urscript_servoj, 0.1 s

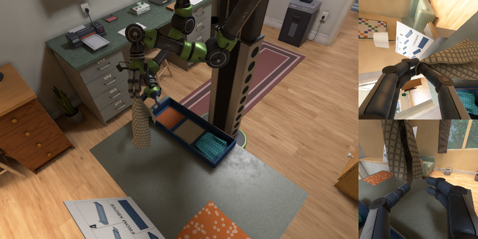R joints -3 -5 71 93 -72 -18, 526 2 187, 81 57 -14, 57 -82 0, 32, tips 0 -25 146, 12 24 147, -12 24 147. L joints -38 19 97 -29 -111 72, 584 79 382, 63 66 -40, -28 -29 -91, 0, tips 0 5 147, 12 -6 148, -12 -5 148. Torso joints 840. Base. Camera 828 678 950, -38 -52 -77, -75 65 -7
servoj([-0.0582, -0.0815, 1.2328, 1.6223, -1.2500, -0.3201]) # right
rq_move(191) # right
set_thumb([0.000, -0.025, 0.146]) # right
set_index([0.012, 0.024, 0.147]) # right
set_middle([-0.012, 0.024, 0.147]) # right
servoj([-0.6598, 0.3294, 1.6888, -0.5062, -1.9330, 1.2624]) # left
rq_move(255) # left
set_thumb([0.000, 0.005, 0.147]) # left
set_index([0.012, -0.006, 0.148]) # left
set_middle([-0.012, -0.005, 0.148]) # left
set_torso([0.840])
set_base([0.000, 0.000, 0.0000])

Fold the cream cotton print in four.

servoj([-0.0032, -0.0005, 1.1079, 1.5995, -1.3999, -0.3925]) # right
rq_move(192) # right
set_index([0.012, 0.023, 0.146]) # right
set_middle([-0.012, 0.023, 0.147]) # right
servoj([-0.6654, 0.3234, 1.7006, -0.5088, -1.9414, 1.2644]) # left
rq_move(254) # left
set_thumb([0.000, -0.007, 0.142]) # left
set_index([0.012, 0.001, 0.144]) # left
set_middle([-0.012, 0.005, 0.144]) # left
set_base([0.000, 0.000, 0.0002])
